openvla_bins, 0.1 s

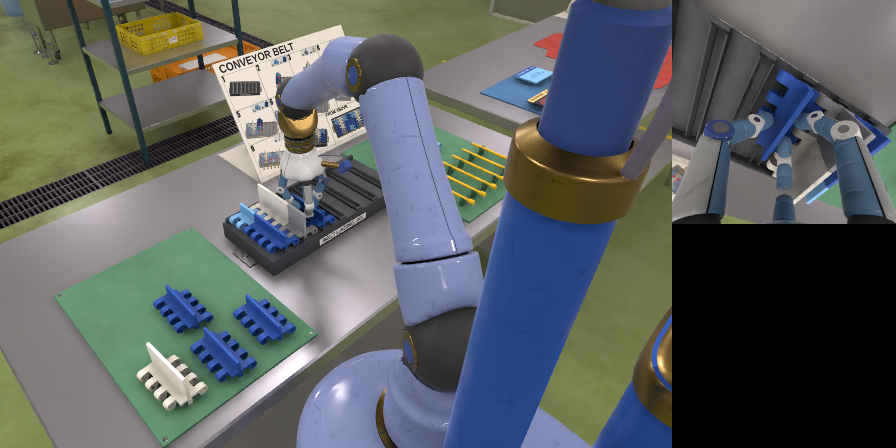R -64 -38 1109, 3 77 64, -72 46 -52, 26, tips 0 -23 146, 18 11 146, -17 10 145. Base. Camera 725, 0 -78 -62

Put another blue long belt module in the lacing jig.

128 128 128 128 128 128 53 128 128 128 129 128 128 128 128 128 128 128 128
